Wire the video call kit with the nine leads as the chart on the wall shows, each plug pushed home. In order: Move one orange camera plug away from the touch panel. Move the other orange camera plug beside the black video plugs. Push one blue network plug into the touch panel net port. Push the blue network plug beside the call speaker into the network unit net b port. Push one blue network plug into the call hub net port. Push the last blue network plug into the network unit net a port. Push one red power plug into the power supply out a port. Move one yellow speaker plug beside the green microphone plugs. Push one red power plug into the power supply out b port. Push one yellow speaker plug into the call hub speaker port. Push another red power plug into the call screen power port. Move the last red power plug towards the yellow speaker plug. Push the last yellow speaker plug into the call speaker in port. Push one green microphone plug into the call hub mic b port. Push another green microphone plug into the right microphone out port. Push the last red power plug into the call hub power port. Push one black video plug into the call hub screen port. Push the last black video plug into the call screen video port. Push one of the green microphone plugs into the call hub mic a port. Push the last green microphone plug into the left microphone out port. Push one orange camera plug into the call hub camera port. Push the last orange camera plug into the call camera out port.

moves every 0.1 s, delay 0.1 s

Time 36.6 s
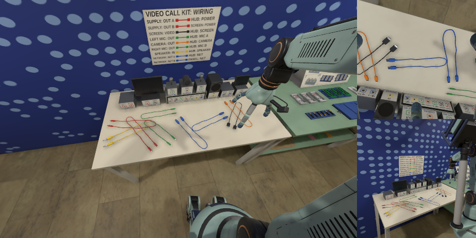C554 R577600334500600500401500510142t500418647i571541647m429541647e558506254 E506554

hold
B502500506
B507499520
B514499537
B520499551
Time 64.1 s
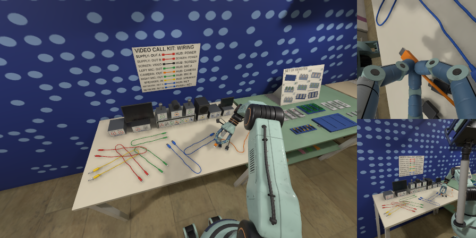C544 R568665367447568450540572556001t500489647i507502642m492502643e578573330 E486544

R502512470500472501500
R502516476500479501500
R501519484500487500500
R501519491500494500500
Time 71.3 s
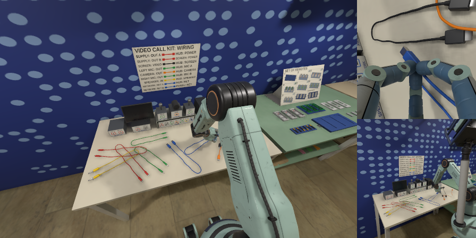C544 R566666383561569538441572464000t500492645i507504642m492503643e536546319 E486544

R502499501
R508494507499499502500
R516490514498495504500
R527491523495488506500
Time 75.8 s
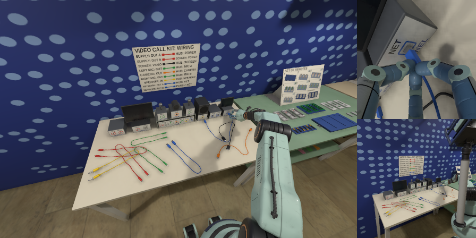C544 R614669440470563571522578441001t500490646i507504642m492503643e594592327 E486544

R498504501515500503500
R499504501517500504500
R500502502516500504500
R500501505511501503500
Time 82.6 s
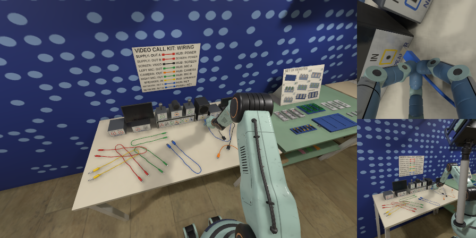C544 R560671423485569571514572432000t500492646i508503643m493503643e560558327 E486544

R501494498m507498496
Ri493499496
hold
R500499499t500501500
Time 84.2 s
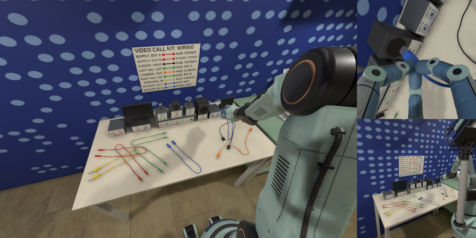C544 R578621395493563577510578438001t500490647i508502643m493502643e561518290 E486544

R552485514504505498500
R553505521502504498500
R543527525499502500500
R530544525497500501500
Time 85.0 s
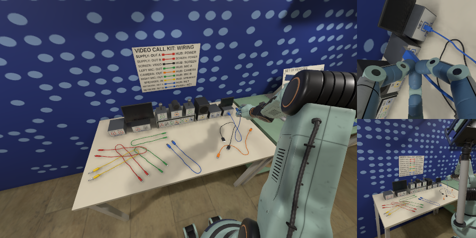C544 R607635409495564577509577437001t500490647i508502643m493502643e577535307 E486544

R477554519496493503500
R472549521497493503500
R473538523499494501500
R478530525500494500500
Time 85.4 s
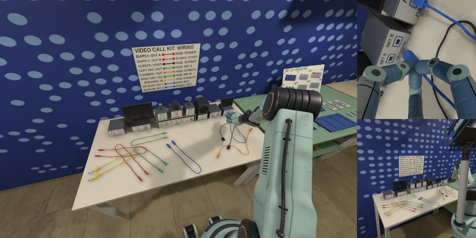C544 R598659417485568571512573433001t500490647i508502643m493502643e580553320 E486544

R485521527501496500500
R492513525502498500500
R496506515
R499501505
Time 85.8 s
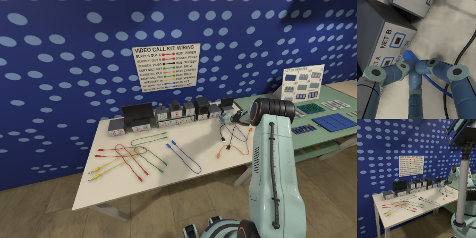C544 R591669429481568571516573434001t500490647i508502643m493502643e578566327 E486544

hold
R500500500
hold
R500499502
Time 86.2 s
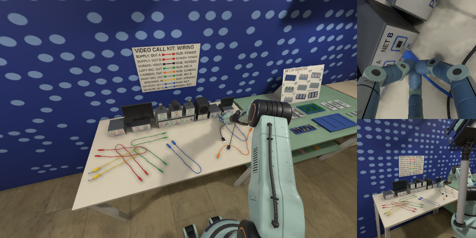C544 R590669430481567571516574434001t500490647i508502643m493502643e578567327 E486544

R500498503
R500499504
R500500504
R499500503
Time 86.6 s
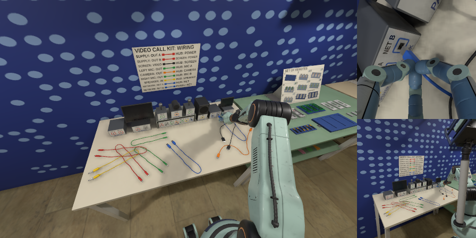C544 R590669431481567571516574434001t500490647i508502643m493502643e578567328 E486544

R499499503
R499499505
R499500506
hold
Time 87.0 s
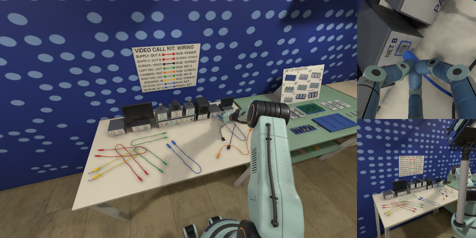C544 R590669433481567571516574434001t500490647i508502643m493502643e578568328 E486544

R499500502
hold
hold
R498502500506500502500
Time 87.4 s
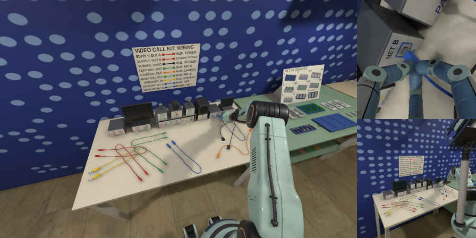C544 R590669433481568571516574434001t500490647i508503643m493503643e578569328 E486544

R498503500512500503500
R500503500514500503500
R500502501514500503500
R500503502514500504500
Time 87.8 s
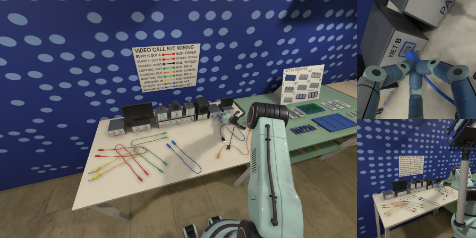C544 R589669433478555581513584447001t500490647i508503643m493503643e579571329 E486544

R500503502513500504500
R499501504509500502500
R498500507
R497499510
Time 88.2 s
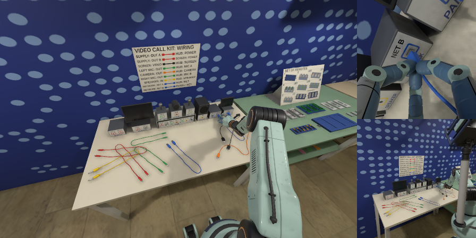C544 R589670434477541588509591460001t500490647i508504643m492503643e581576330 E486544

R496500513
R496501513
R496500513
R495500513
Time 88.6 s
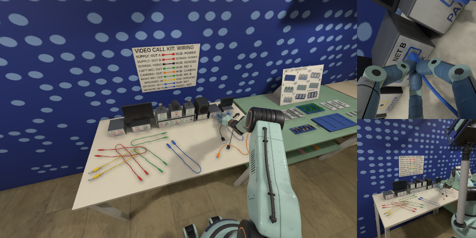C544 R589670437477541588509591460002t500491647i508504642m492503642e581577331 E486544

R496501512
R497501507
R498501502
R499501500
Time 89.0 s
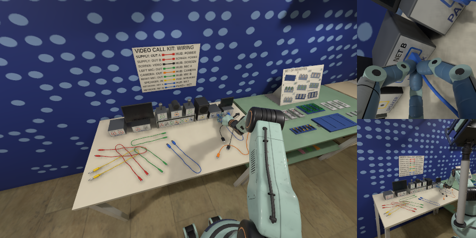C544 R589669436477541588509591460002t500491647i508504642m492504642e581577330 E486544

R499501498
hold
hold
hold
Rt500492500i507507504m491508504
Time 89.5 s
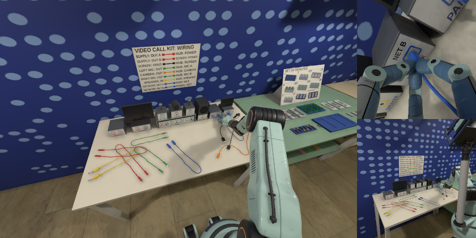C544 R589670435477541588509591460001t500490647i509503643m493502643e581577330 E486544

Ri509508505m489509505
R500499498i510509505m488510505
R501497495m495503502
R502490488499501501500i501500500m500499500
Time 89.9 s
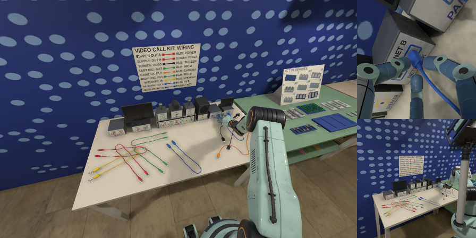C544 R589669434476541588509591460022t500483647i517510647m483511647e581576330 E486544

R500484481497501501500i498498499m502498499
R489485472495499500500
R477489465493497499500
R466493460492495498500
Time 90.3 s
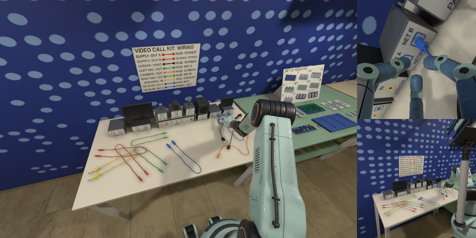C544 R586664424476545586509589456020t500482647i516510647m484509647e580566327 E486544

R459497459491493497500
R457499458491491497500
R456499458492490496500
R456500458493489495500
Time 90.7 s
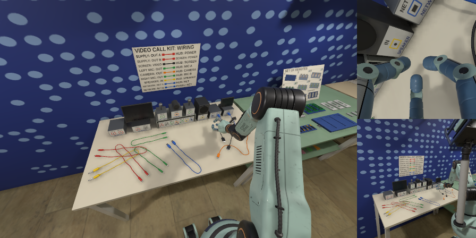C544 R569662406470556577518583447020t500482647i516509647m484509647e573551321 E486544

R455502459494488496500
R455502460494488496500
R458502463495488496500
R463502467495489498500
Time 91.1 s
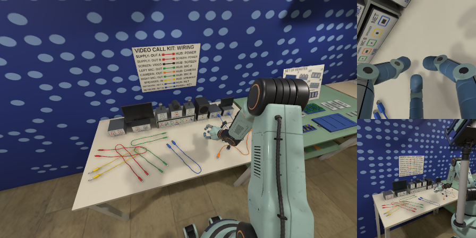C544 R550663388463565567533576444020t500482647i516509647m484509647e564542317 E486544

R468502471496491499500
R474501476497493499500
R479501481497494499500
R488501489
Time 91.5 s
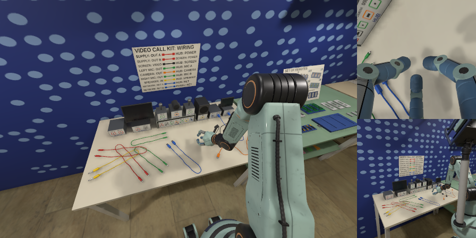C544 R537664375457569559541573445020t500482647i516509647m484509647e558538314 E486544

hold
hold
hold
B500502500
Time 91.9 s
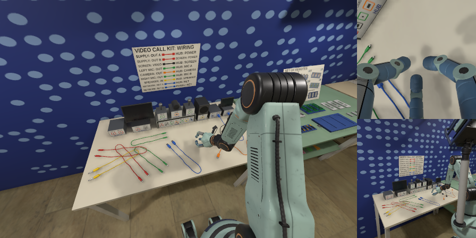C544 R535664373456569557542572445020t500482647i516509647m484509647e556537313 E486544

B500506500
R499500500 B499512500
B499518500
B500524500
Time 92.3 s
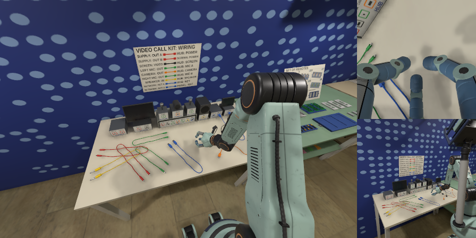C544 R535664373456569557542572445020t500482647i516509647m484509647e557537313 E486544

B500529500
B499531500
B499533500
B499534500
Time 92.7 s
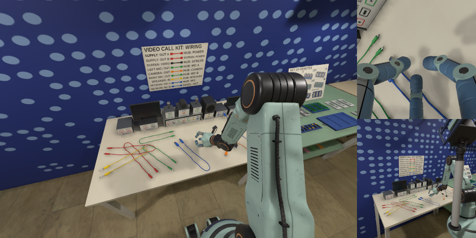C544 R535664373456569557542572445020t500482647i516509647m484509647e558537314 E486544

B499534500
B499533500
B500529500
B500524500
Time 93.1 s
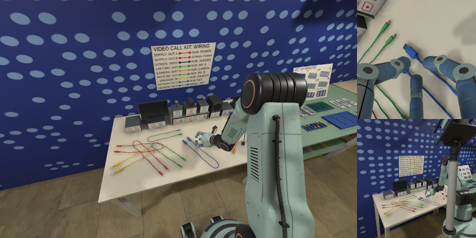C544 R535664374456569557543572445020t500482647i516509647m484509647e558537314 E486544

B499519500
B499514500
B500507500
hold
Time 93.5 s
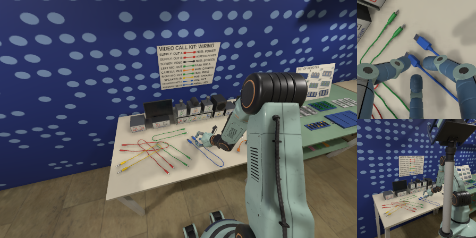C544 R535664374456569557543572445020t500482647i516509647m484509647e557537314 E486544

hold
hold
hold
hold
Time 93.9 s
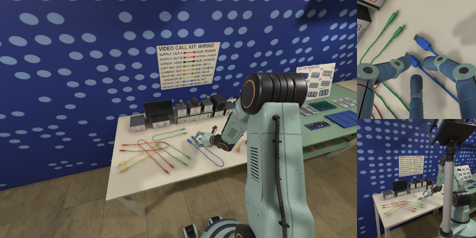C544 R535664374456569557542572445020t500482647i516509647m484509647e556537313 E486544

hold
hold
R499506511500499500500
R498511520
R498515519500499500500
